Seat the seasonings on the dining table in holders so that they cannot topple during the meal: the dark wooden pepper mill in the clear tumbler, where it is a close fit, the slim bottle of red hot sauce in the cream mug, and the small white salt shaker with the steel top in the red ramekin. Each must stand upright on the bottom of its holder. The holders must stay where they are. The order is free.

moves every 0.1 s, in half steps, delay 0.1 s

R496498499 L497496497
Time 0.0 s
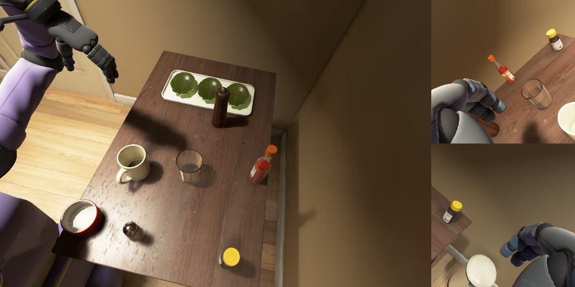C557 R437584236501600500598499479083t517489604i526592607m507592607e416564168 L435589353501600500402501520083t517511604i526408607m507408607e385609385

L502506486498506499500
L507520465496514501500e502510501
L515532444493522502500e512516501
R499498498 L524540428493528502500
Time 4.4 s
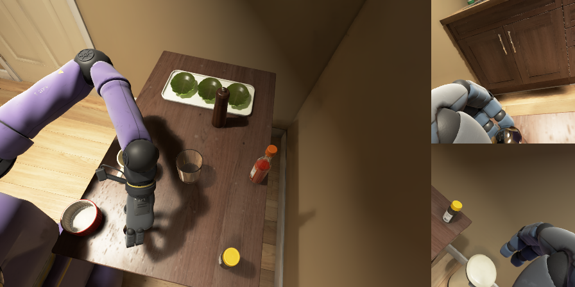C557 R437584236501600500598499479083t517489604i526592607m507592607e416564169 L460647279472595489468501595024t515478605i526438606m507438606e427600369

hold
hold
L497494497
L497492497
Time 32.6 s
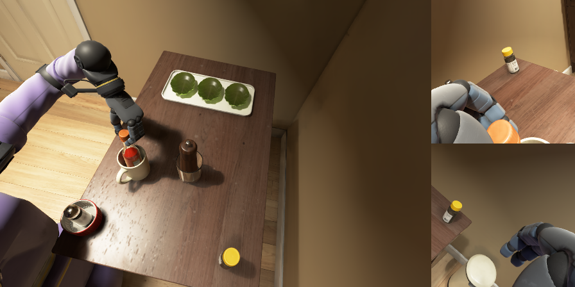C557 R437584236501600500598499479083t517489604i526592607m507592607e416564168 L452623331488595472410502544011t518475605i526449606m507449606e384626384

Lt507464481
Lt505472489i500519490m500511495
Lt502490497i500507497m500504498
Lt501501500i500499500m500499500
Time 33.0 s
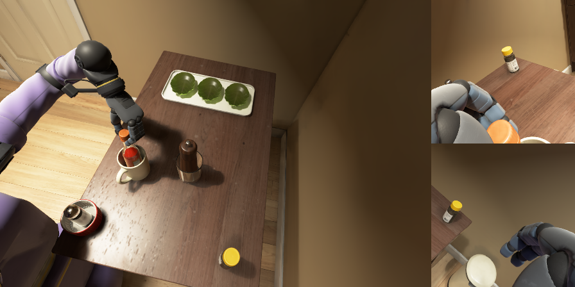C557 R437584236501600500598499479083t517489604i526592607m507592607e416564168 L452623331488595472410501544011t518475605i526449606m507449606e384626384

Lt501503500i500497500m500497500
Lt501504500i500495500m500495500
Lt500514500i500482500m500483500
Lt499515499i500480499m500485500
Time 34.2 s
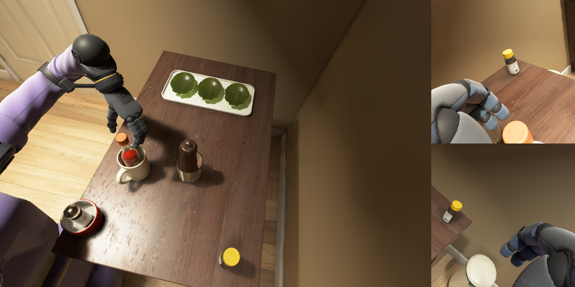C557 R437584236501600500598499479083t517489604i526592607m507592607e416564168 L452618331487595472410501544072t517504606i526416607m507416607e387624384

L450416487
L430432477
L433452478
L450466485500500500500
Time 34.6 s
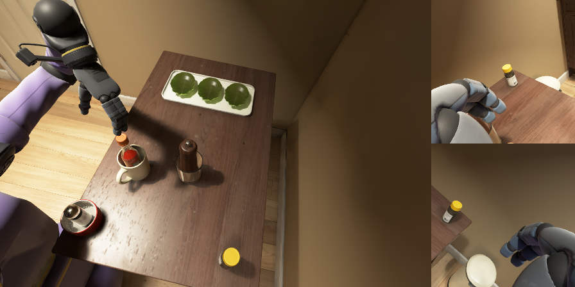C557 R437584236501600500598499479083t517489604i526592607m507592607e416564168 L442601329488595472410501544083t517511604i526408607m507408607e393617384

L472482490
hold
hold
hold
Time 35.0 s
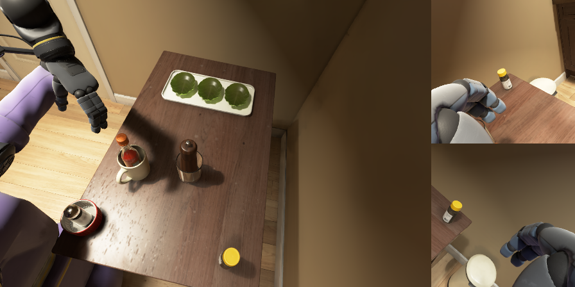C557 R437584236501600500598499479083t517489604i526592607m507592607e416564168 L435596327488595472410501544083t517511604i526408607m507408607e393616384

hold
hold
hold
hold
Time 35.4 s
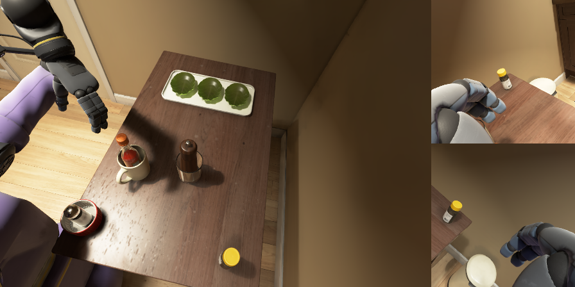C557 R437584236501600500598499479083t517489604i526592607m507592607e416564168 L435597327487595472410501544083t517511604i526408607m507408607e393616384

hold
hold
hold
hold
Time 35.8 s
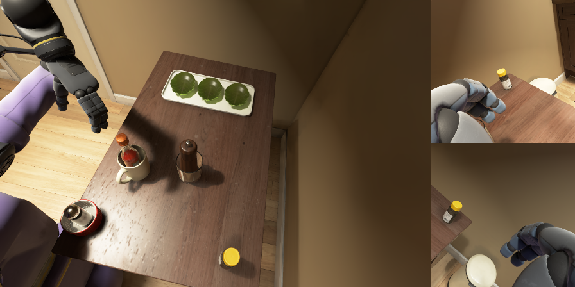C557 R437584236501600500598499479083t517489604i526592607m507592607e416564168 L435597327487595472410501544083t517511604i526408607m507408607e393616384

done
